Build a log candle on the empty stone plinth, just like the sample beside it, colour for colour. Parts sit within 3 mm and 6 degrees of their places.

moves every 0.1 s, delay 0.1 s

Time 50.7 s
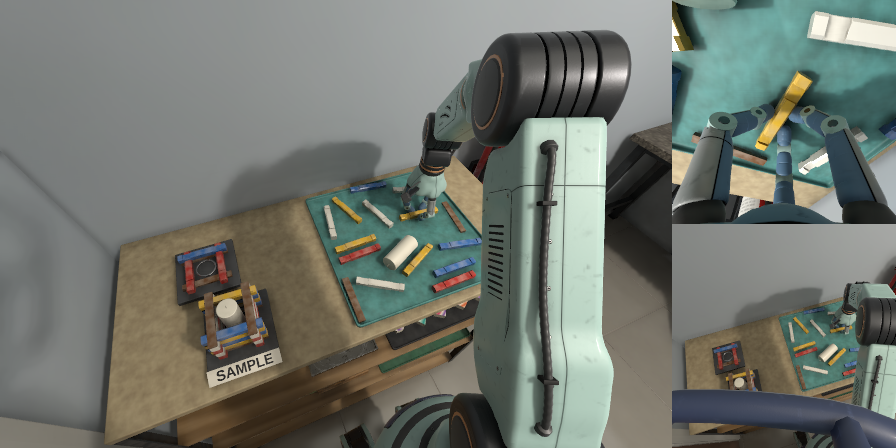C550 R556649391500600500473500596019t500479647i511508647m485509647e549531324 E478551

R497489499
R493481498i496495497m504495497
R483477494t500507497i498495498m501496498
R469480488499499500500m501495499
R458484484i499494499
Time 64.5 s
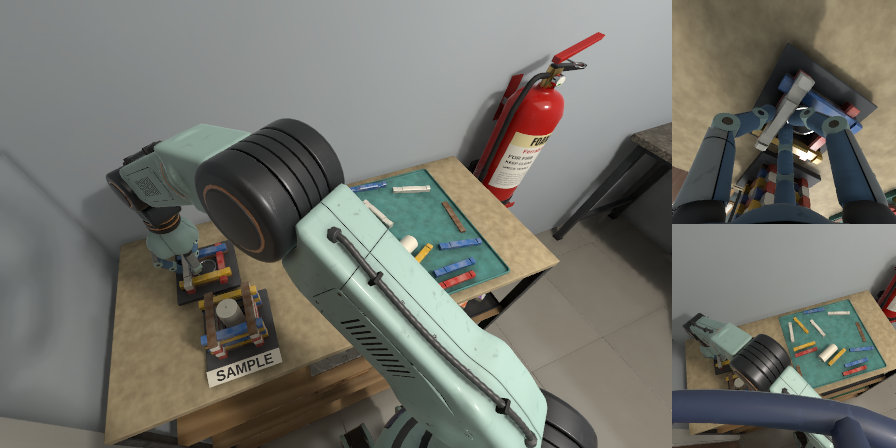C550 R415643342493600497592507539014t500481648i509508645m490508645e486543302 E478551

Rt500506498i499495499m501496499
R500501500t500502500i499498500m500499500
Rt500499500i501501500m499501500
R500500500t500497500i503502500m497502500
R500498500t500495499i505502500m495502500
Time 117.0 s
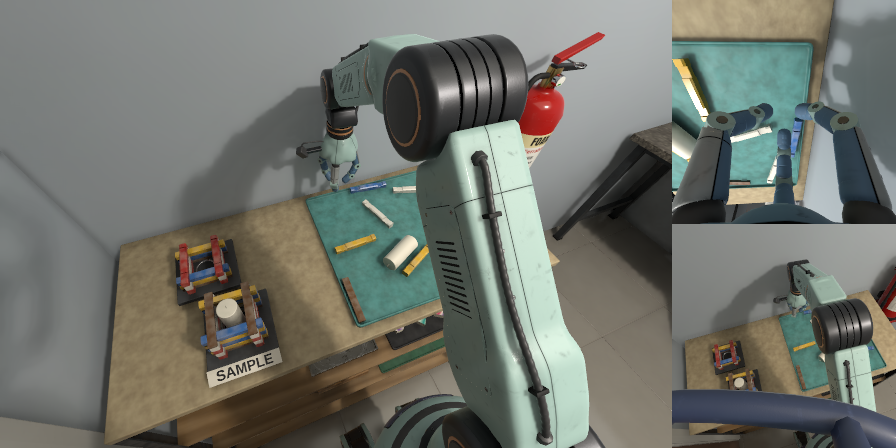C550 R506630405497600504506496600030t500477647i520512647m481512646e528534323 E478551

R539509529502482498500
R537514526502483498500
R529520521502484498500
R519525517502487498500
R510523510502492499500
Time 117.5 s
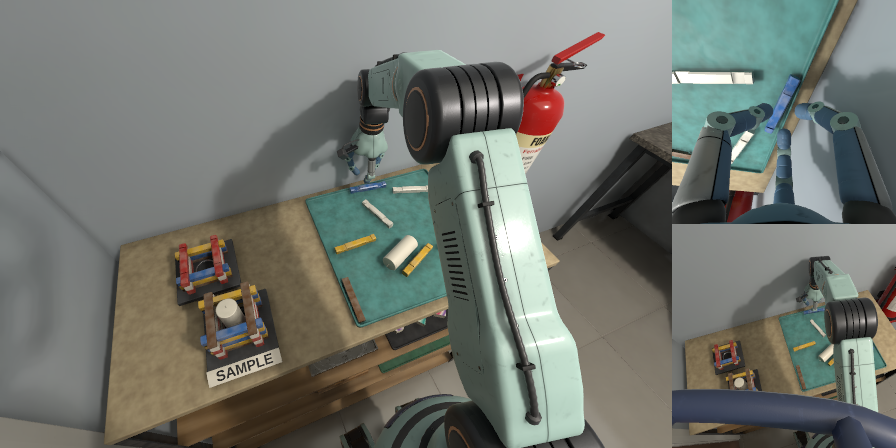C550 R521638416498600506479494598030t500477647i520512647m481512646e535544333 E478551

R504517505501495500500
R502508501501498500500
hold
R500500500
hold
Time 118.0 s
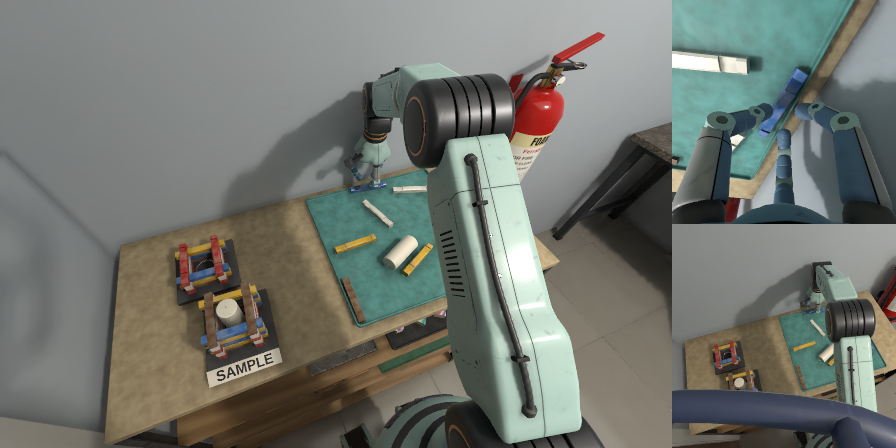C550 R523643417498600507475493596030t500477647i520512647m481512646e535546334 E478551

R500501500t500498500i502501500m498501501
R500503500
R501505500500500499500m498501500
R501508500
R500509499
R500508499
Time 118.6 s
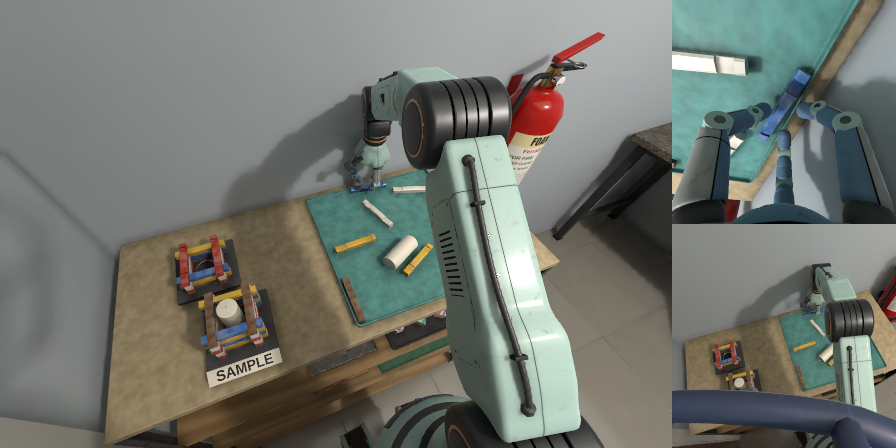C550 R523646417499600507475493597034t500475647i522513647m479513647e535547335 E478551

R500505500
R500502499499500500500
R501500498497500499500
R501500497
R501501495498500500500
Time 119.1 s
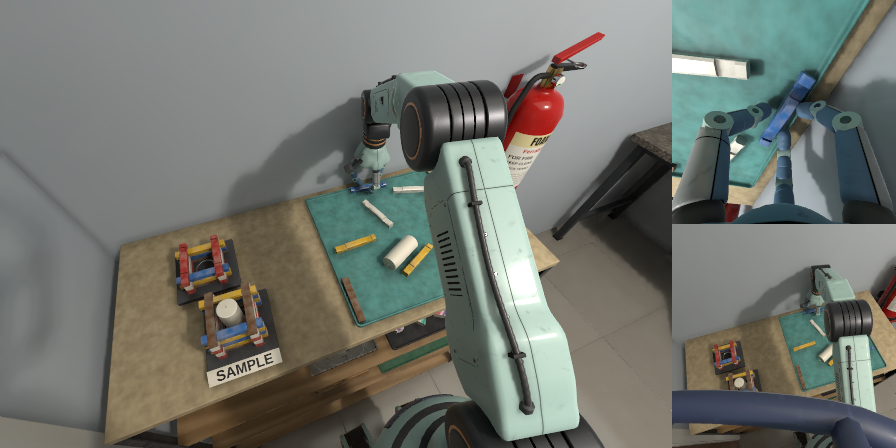C550 R523647416500600504475496597035t500475647i522513647m478513647e535548335 E478551

R501502495498500500500
R501504495497500499500
R501504496497500499500
R501503496
R500502498
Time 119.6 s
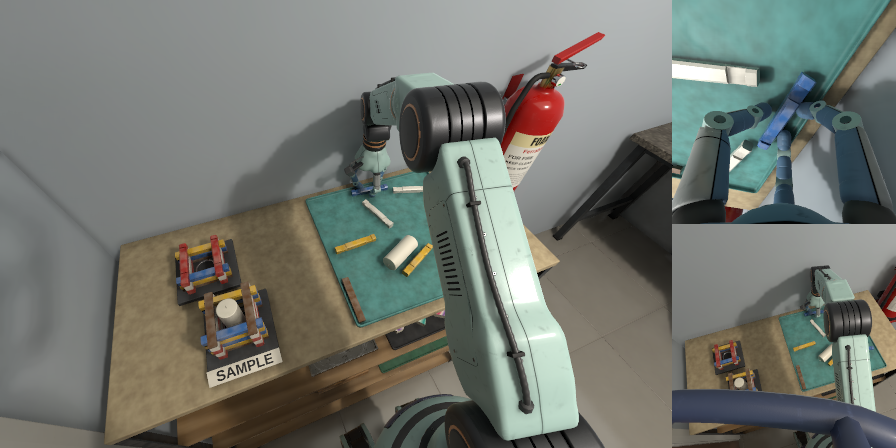C550 R524649413501600500475500597035t500475647i522513647m478513647e535549336 E478551

hold
R500500500
hold
Rt500506500i495497500m504497500
hold
R500499500t500506500i495497500m504497500
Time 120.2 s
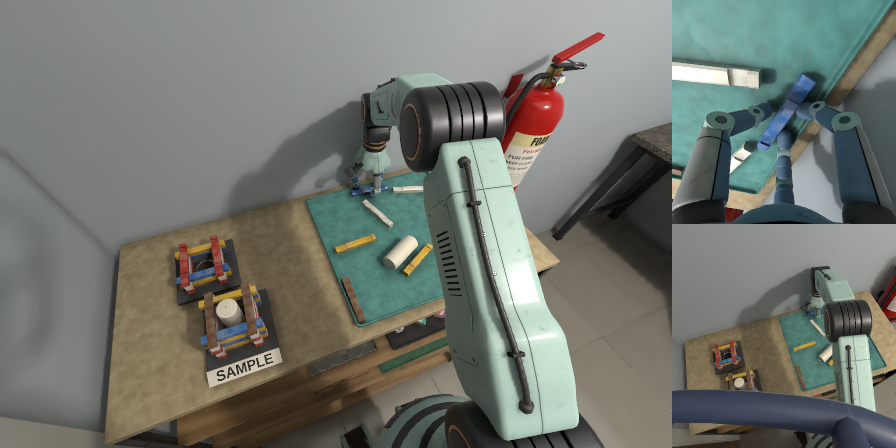C550 R524649413501600500475500597028t500479647i519511647m481511647e535549336 E478551

Rt500506500i495497500m505497500
Rt500501500i497498500
Rt500500499i499499499m505497499
Rt500506498i496497498m503497498
Rt500510496i492495496m505496497
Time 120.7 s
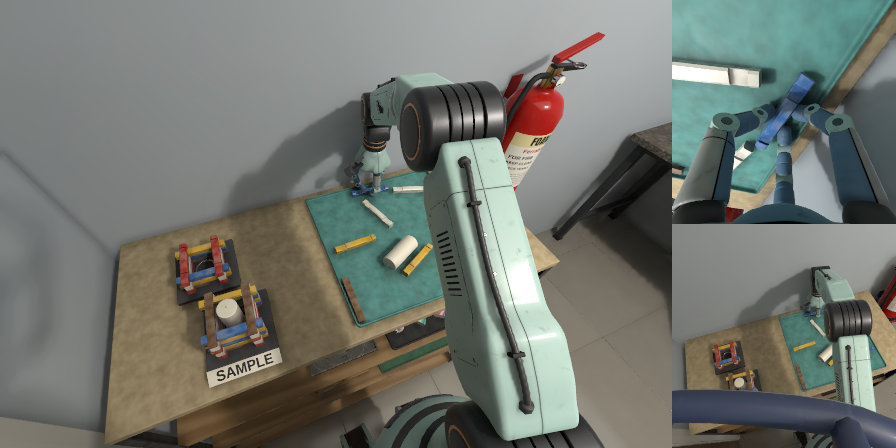C550 R524649413501600500475500597021t500481647i515510647m485509646e535549336 E478551

R500499500
R500497500i495494497
R500493500i498494498m503495497
R498483499i496495497m505495497
R494473497
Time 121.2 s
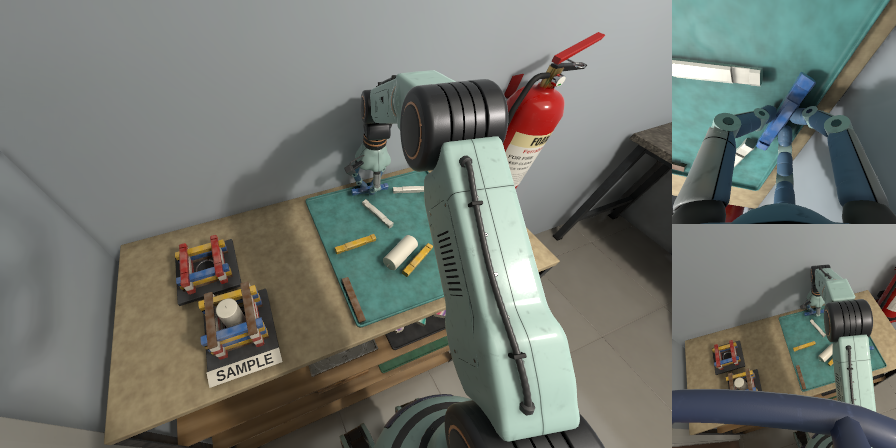C550 R524645413501600500475500597017t500482647i512509646m487510646e535547335 E478551

R485466492500499500500
R476467487499499500500
R465474482499499500500
R458483479499498500500
R455489477499498499500
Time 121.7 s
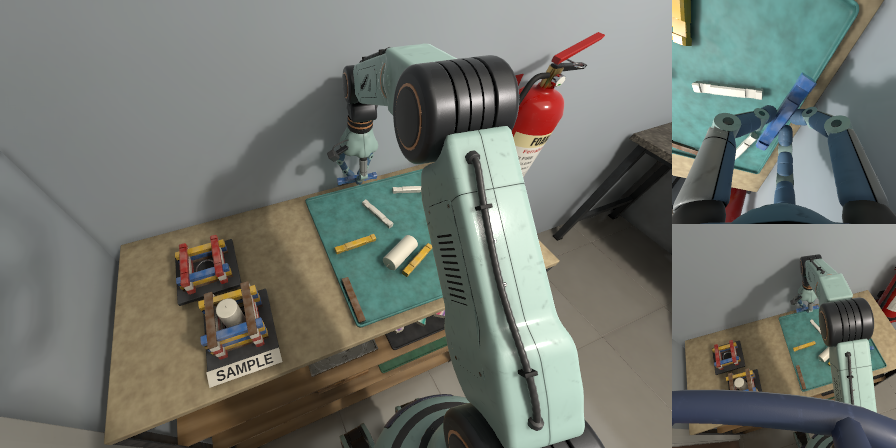C550 R509630405501600500473500596017t500482647i511510645m487510645e529537327 E478551

R455493476
R455498474498499500500
R456500474
R455501475499499500500
R454501475499498500500i498494498m503496498
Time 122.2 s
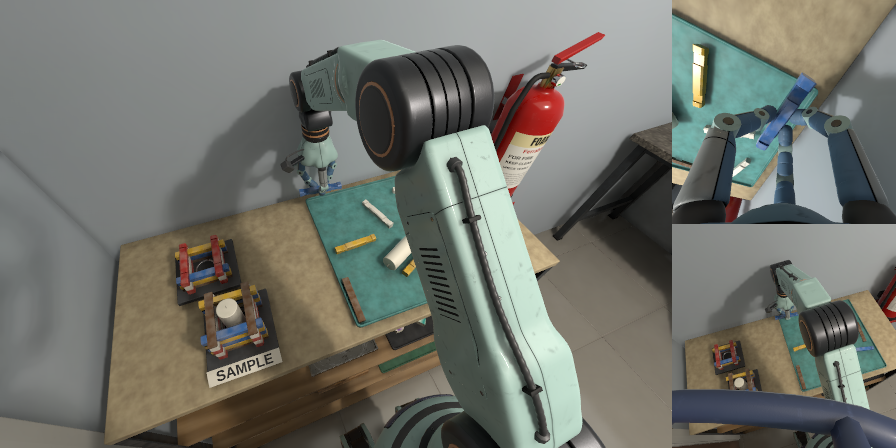C550 R484629391502600498471502596017t500482647i511510645m487510645e518534320 E478551

R453502475
R454501475499499500500
R454501474498499500500i497495498
R454500474498498501500
R454499475
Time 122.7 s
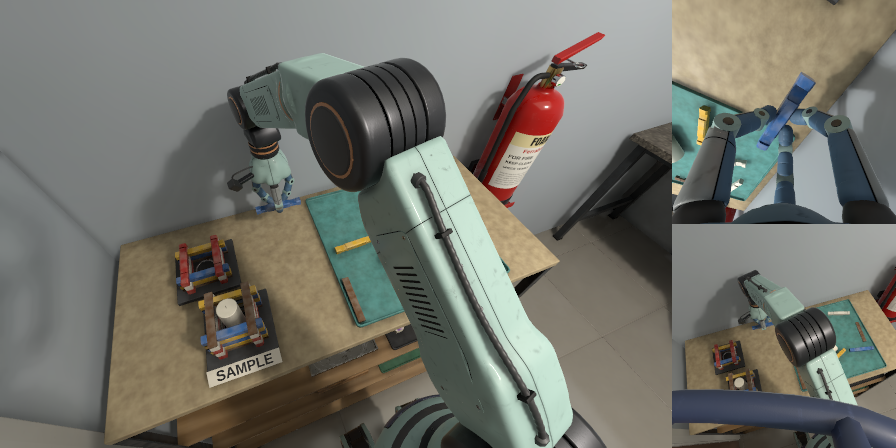C550 R459629377503600496468505595017t500482647i511509645m488510645e507536315 E478551

R452499475499499500500
R452500476499499500500
R452502476499498500500
R453502475
R455503475499499500500
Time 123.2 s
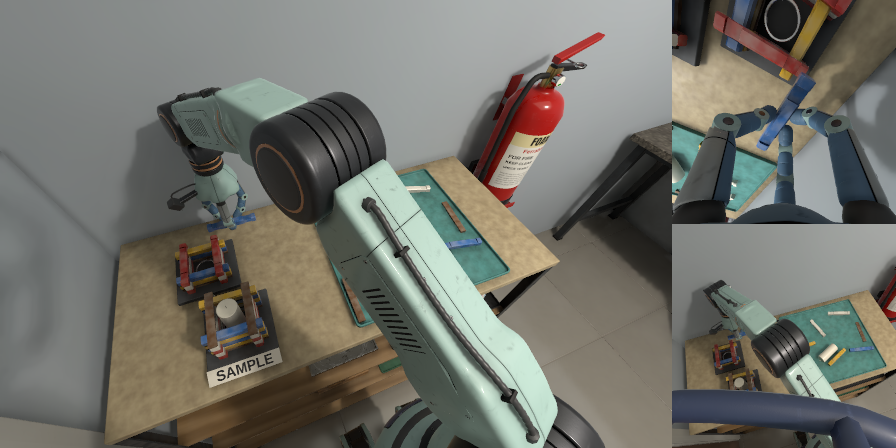C550 R432630363504600495466506594017t500482647i511509645m488510645e493544310 E478551

R462504478499499501500
R468506481499499501500
R481508489
R490510495
R497507499
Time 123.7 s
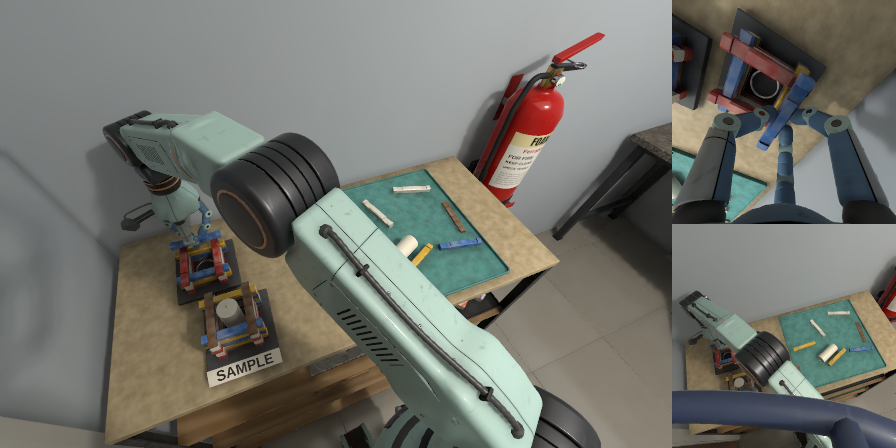C550 R418633355503600494465507593017t500482647i511509645m488510645e484552308 E478551

hold
hold
hold
R501501500
R502502499500500499500
R502504499
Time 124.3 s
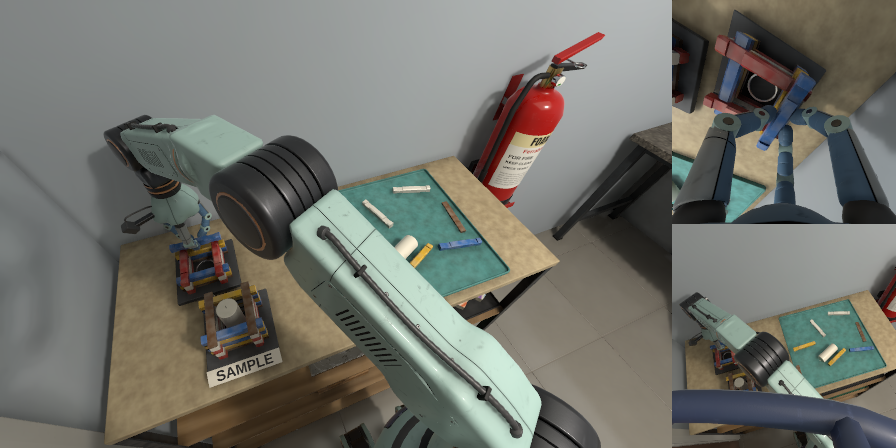C550 R419634355503600494465507593017t500482647i511509645m488510645e484552308 E478551

R501506500
R500506500
R500505500
hold
hold
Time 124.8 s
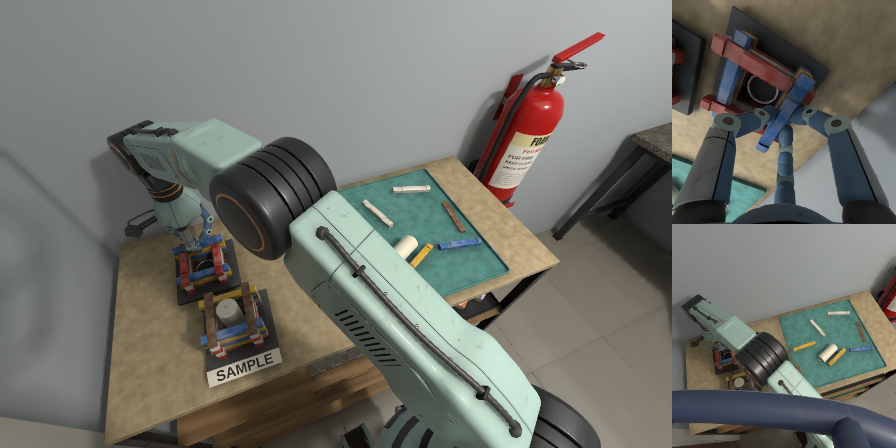C550 R419636355504600494465507593016t500482647i511510645m488510645e484552308 E478551

R500502500500500502500
R500503500499500503500
hold
R500504500
hold
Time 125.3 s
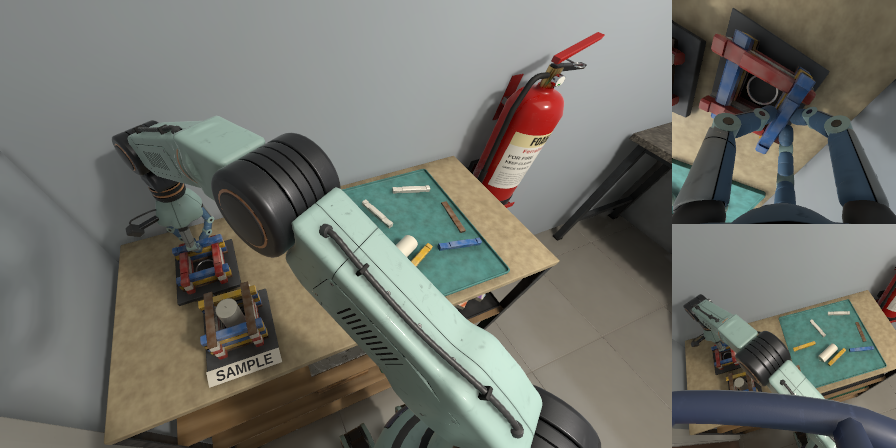C550 R419637355501600493464507593016t500482647i511510645m489510645e485551309 E478551

hold
Ri497494498m501495499
R500503499
R499504499
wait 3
R500502499
R499500499
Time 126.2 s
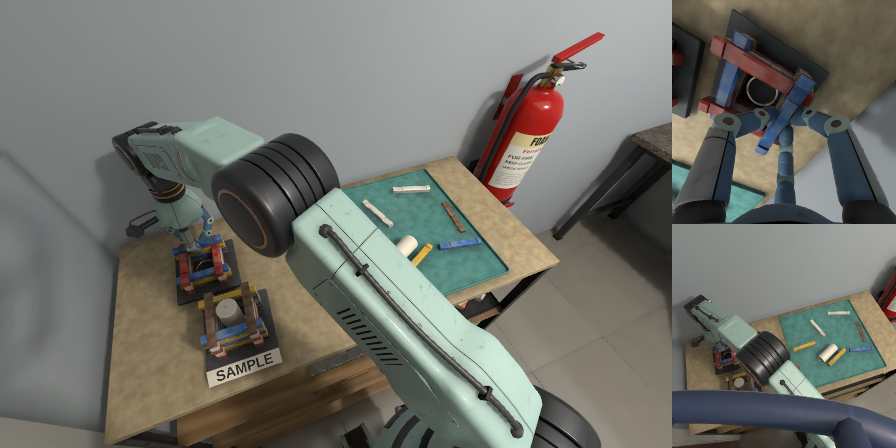C550 R419637354501600493464507593015t500482647i510510645m489510645e485551308 E478551

hold
hold
R500502500
R500503500
R500503500
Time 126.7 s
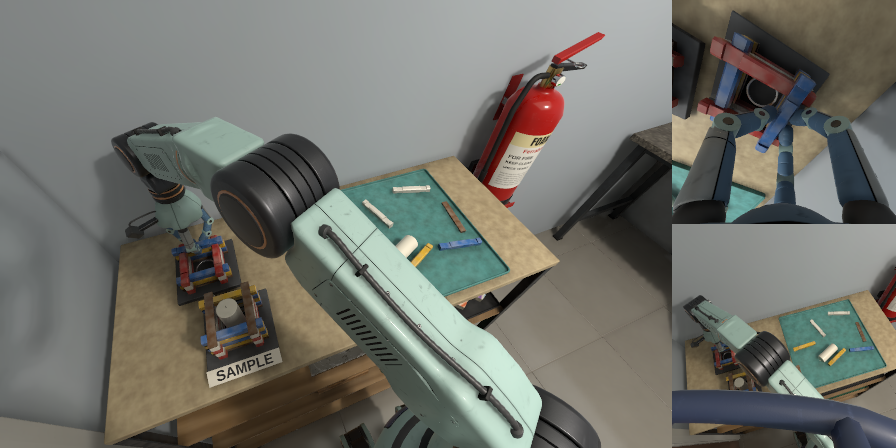C550 R418637354501600493464507593015t500482647i510510645m488510645e485551308 E478551

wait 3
R500502501
R500502502
hold
Ri499496499m502496498
hold
hold
Rt500504499i499498500m501498500
R500503501t500499500i500499500m500500501
Rt500498500i502501500m498501500
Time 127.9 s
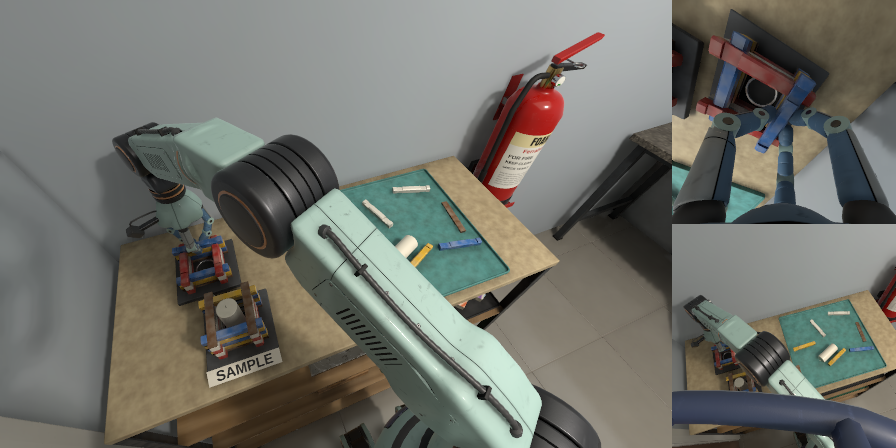C550 R418638354501600493464507593016t500481647i510510645m489510645e484552309 E478551

R499501501t500496500i504502500m496502500
R499498501t500496500i505502500m495502500
R500495501
R503490501i504501501m497501501
R507485501t500500499i504500501m497500501
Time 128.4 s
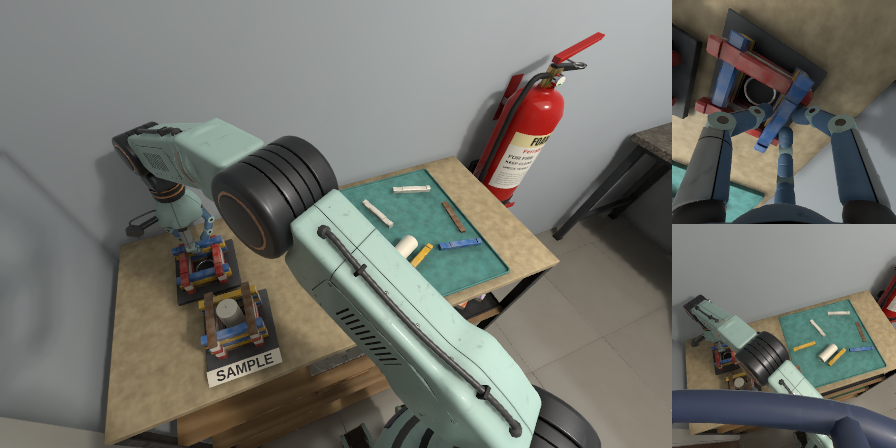C550 R418636355501600493464507593026t500476647i514512645m484512645e485551309 E478551

R519484502i504500501m497500501
R532486503501500500500i504500501m497500501
R543489504
R548493505501499500500
R550496506501499500500m499500500
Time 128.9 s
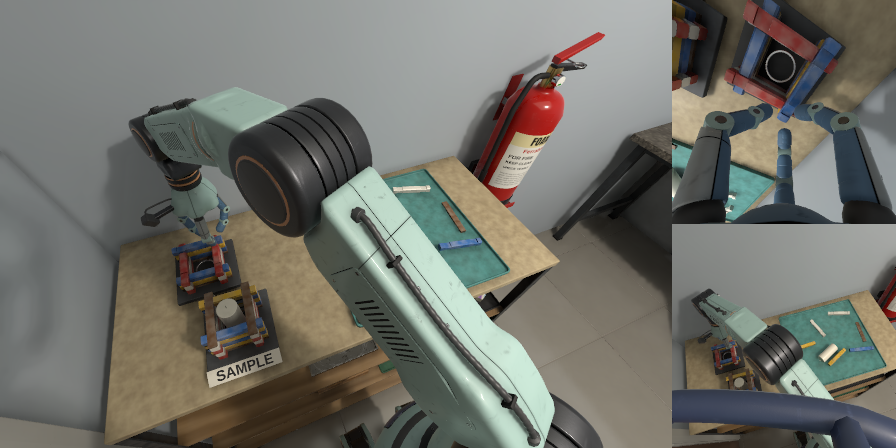C550 R434629357501600494464506593030t500476646i519512646m481512646e497535307 E478551

R550498505
R552500504501500499500
R553500504501499499500
R554499505501499500500
R553499507
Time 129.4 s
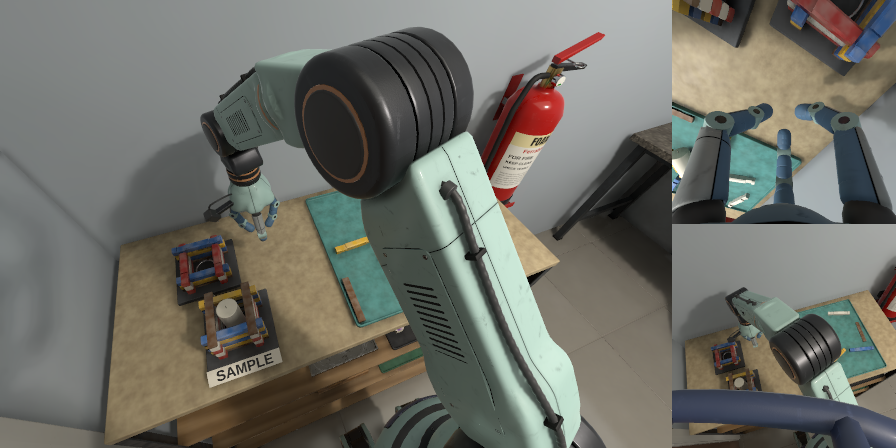C550 R462629360500600496463504593031t500476646i520512646m480512646e513523304 E478551

R552500507501500499500
R551501507501499499500
R552502506501499499500
R551504504
R549510504501500499500
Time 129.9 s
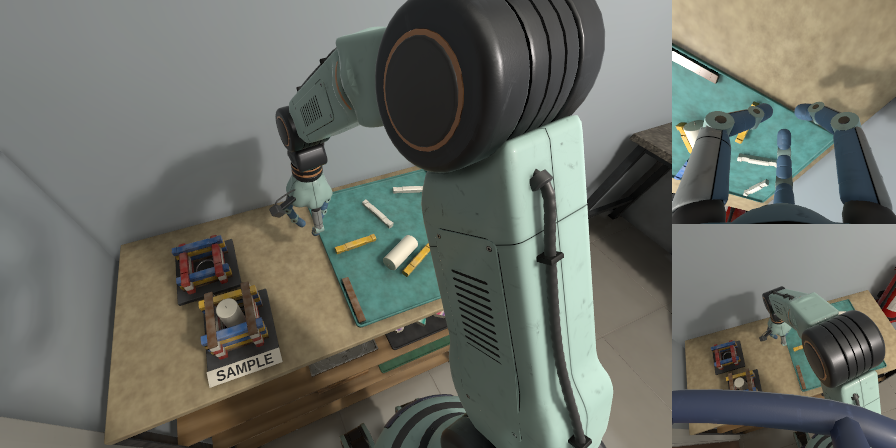C550 R491629363500600498462502592031t500476646i520512646m480512646e526516302 E478551

R546517505502499500500
R537523505
R525526503
R513524501
R504517500501500499500
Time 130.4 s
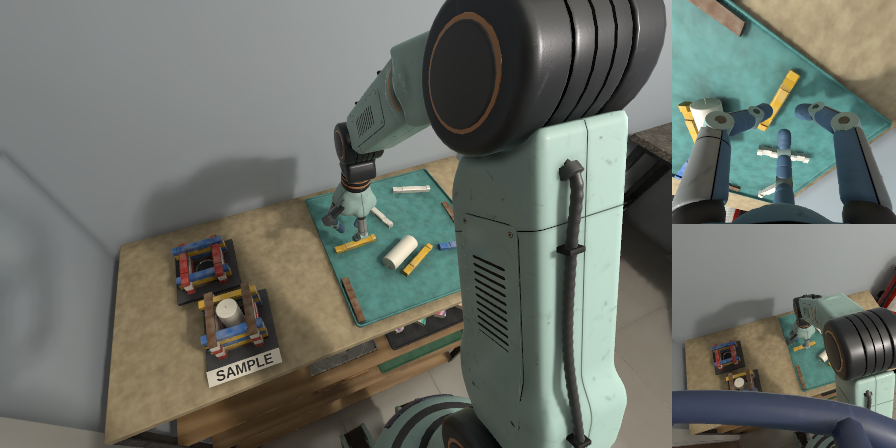C550 R511640365500600499461500592031t500476646i520512646m480512646e531518306 E478551

R501509500
R500503500
hold
hold
R499503500t500499500i502501500m498501500
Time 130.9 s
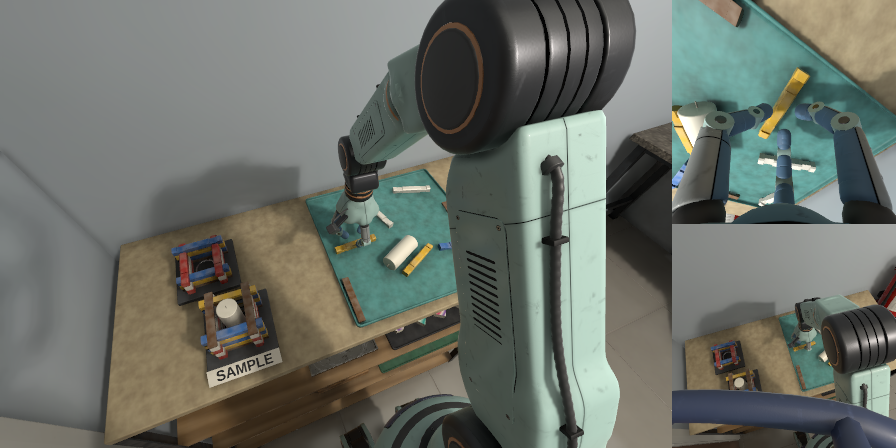C550 R511644365500600500461500592031t500476646i520512646m480512646e530519308 E478551

R500507500
R500509501t500499500
R500510501
R500509500
R500506500
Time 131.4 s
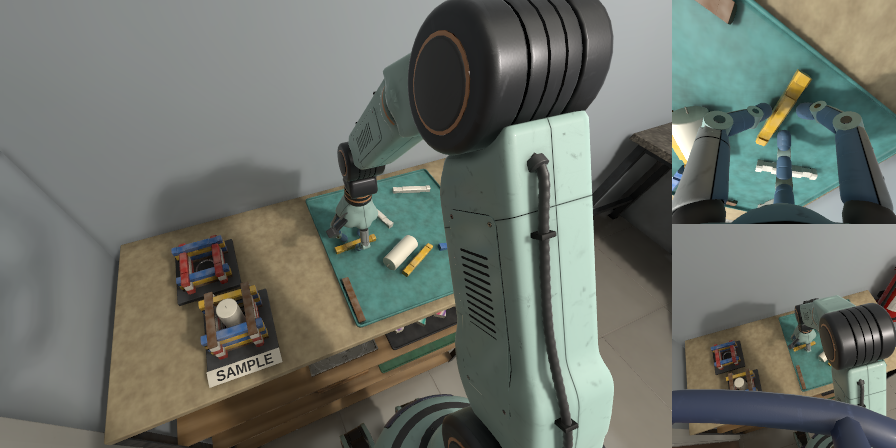C550 R511649366500600500461500592034t500475646i522513646m478513646e530521310 E478551

hold
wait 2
Rt500505500i496498500m504497500
hold
Rt500505500i496498500
Rt500505500i496498500m504498500
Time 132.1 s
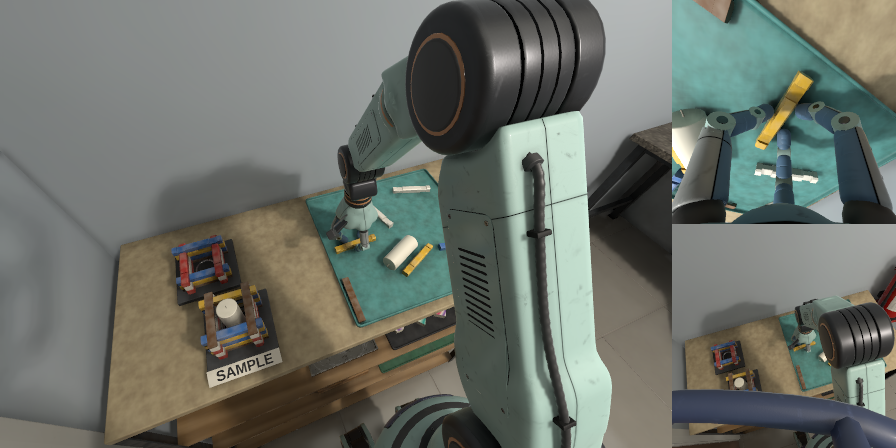C550 R511649366500600500461500592027t500479647i519511646m481511647e529521311 E478551

Rt500501500i496497500m504498500
Rt500499500i496497500m500500499
Ri496497500m499500500
Rt500502500i500499500m501499500
R500499500t500506498i497497498m505496498
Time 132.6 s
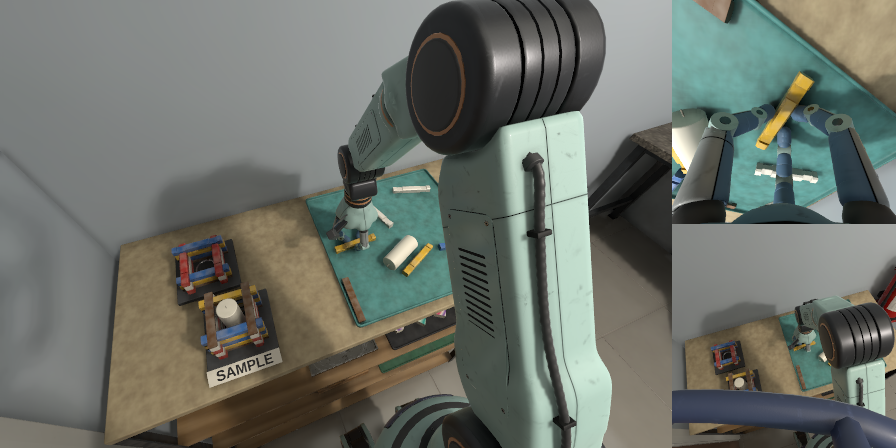C550 R511649366500600500461500592023t500479647i514509647m483510646e529521311 E478551

R500496500t500508497i494496497m508495497
R499487500i494495497
R497475499t500507497
R489468497m503496498
R477466493499500500500
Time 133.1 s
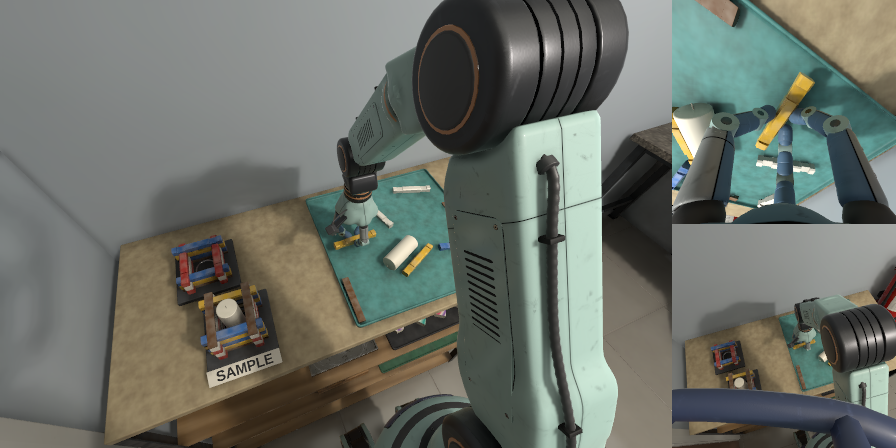C550 R509639365500600501461500592015t500481647i511508645m489509645e530517305 E478551

R465470490498500499500m501496499
R455479487498501499500
R449488485
R447495484499501500500
R448499484498501500500
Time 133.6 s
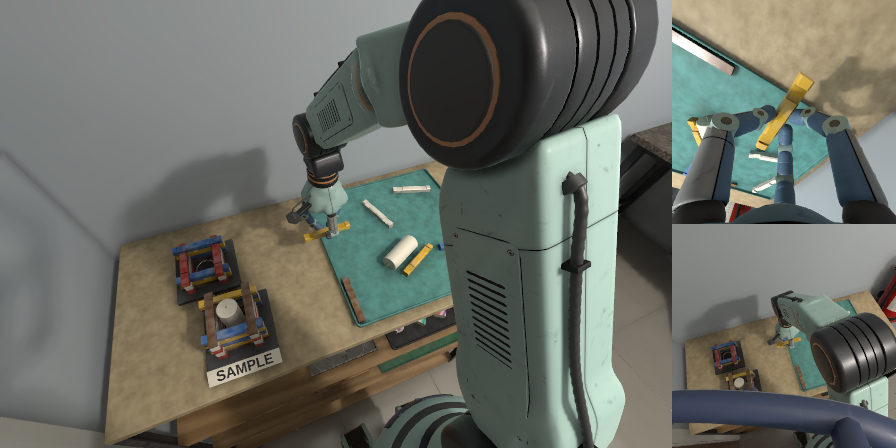C550 R488629358502600499462502592015t500481647i510509645m489509645e523516299 E478551

R449500485i500495499m501495499
R449500485498500501500
R449500484498500500500
R449500484499501500500
R448500484499501501500
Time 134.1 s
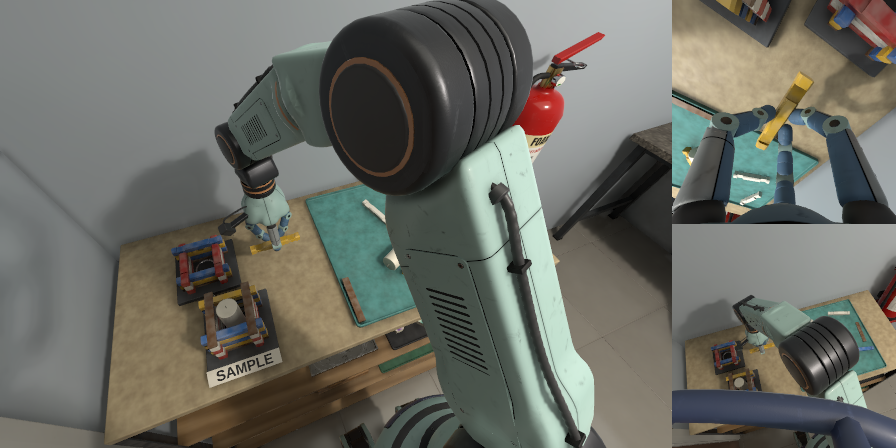C550 R460629350503600496463505593015t500481647i511508645m489508645e509522300 E478551

R447501483m500495499
R447502484499501500500
R451504485498501500500
R457506486
R469508490
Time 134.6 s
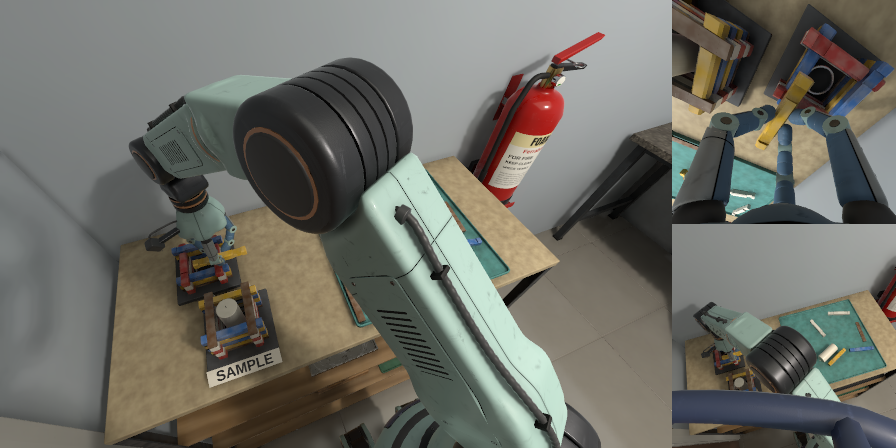C550 R430630340503600493464507593015t500481647i511508645m489508645e494533300 E478551

R482510494i497496498m503497498
R493509498
hold
R500501500
hold
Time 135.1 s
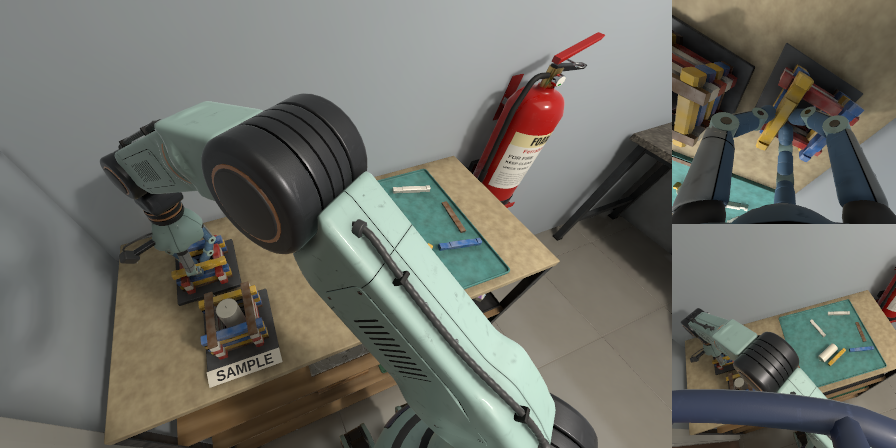C550 R425634338503600493464507593015t500481647i510508645m489509645e490536300 E478551

hold
R500500499501501500500
R500502499m501495499
R500504499501501501500
R500505499
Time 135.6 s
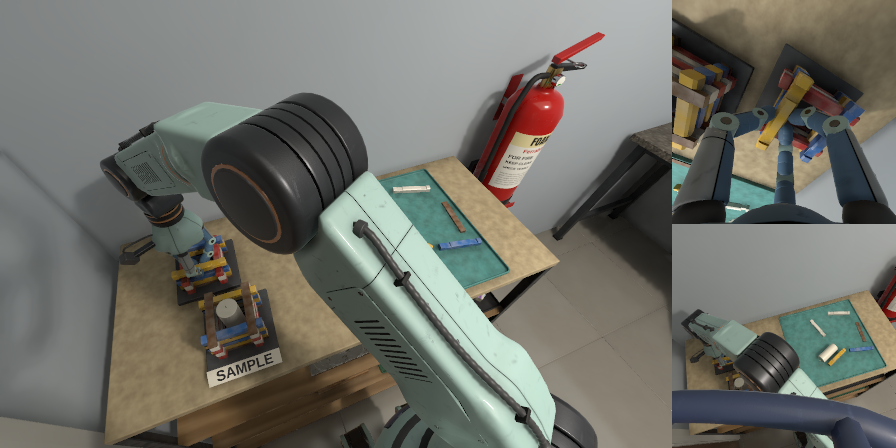C550 R425635338502600494466506594015t500481647i510509645m489508645e491536299 E478551

R500504500m503496498
R500504500
R500503500
hold
hold
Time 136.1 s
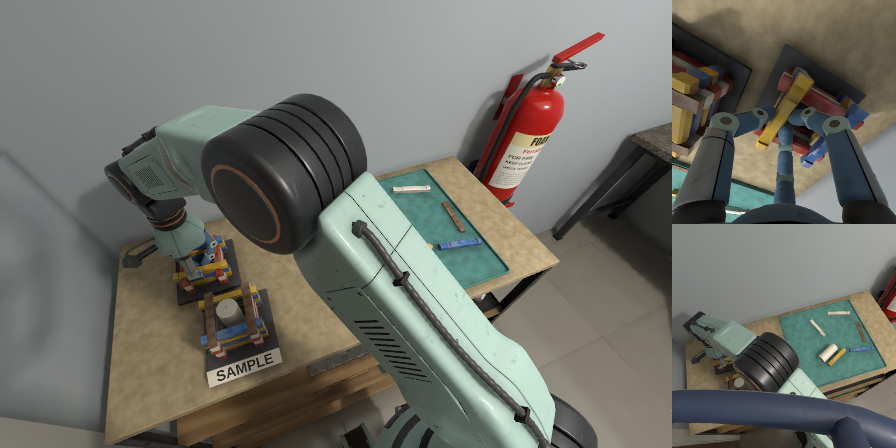C550 R425636338502600495466506594016t500480647i510509645m489509645e490536300 E478551

Rt500503499i499498499m501498499
R500501501t500499500i499500500m500499500
Rt500498500i502501500m498501500
R500500501t500496500i504502500m496502500
R500497501i505502500m495503500
R500494500
R501490500t500500499i505502501m496501501
R505486502i505501501m496501501
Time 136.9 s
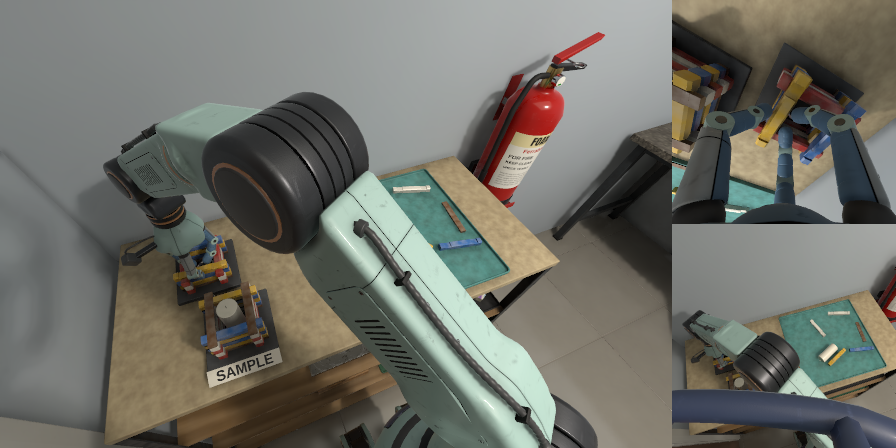C550 R426633338502600495466505594026t500476647i516511646m484511645e491535299 E478551

R516485509500501499500t500501500m496500501
R527487516500502499500i503500501
R536490522500502500500m498500501
R542493525501502500500
R545495526501503500500i501500500
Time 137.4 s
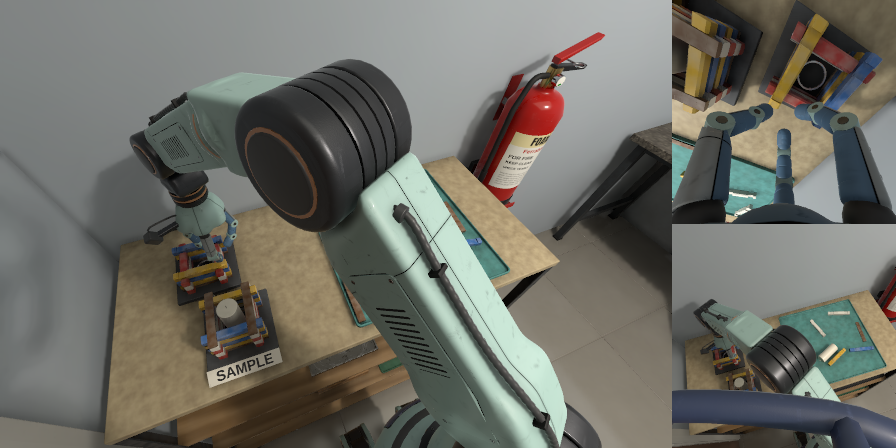C550 R441628348502600495468505595030t500477647i519511647m480512646e501528301 E478551

R545497526500503500500
R545499526500503499500
R545501526501502499500
R546502526501502499500
R546501526501503500500
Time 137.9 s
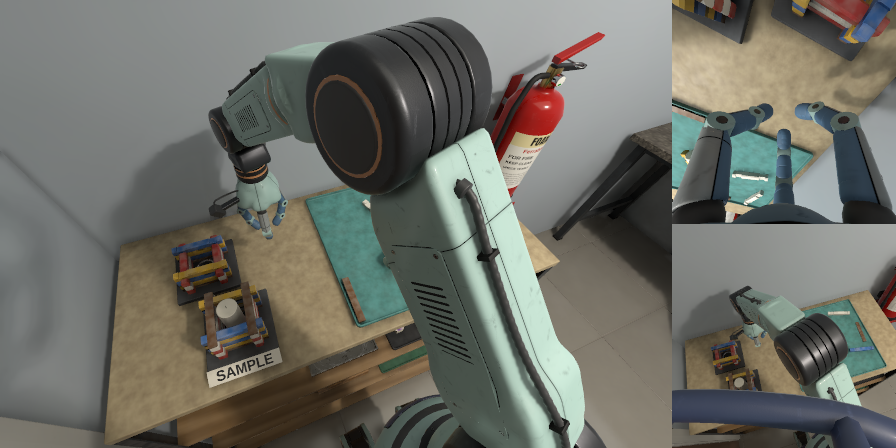C550 R468627364501600496474504596030t500477647i520512647m480512647e513524305 E478551

R545500527501503500500
R545500528501503499500
R545500528501503499500
R546500527
R547501527501502500500
